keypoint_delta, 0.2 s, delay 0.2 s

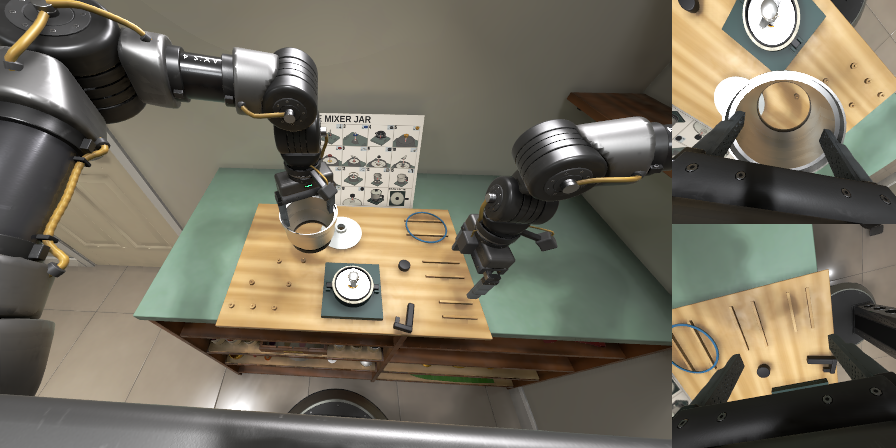R 286 476 278, 0 100 0, -5 0 -100, 110. L -65 424 394, 0 100 1, -92 0 -40, 98. Base. Camera 621, 0 76 65, 100 0 0

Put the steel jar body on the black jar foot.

R500500500 L565485436571500428425500570 B500500500
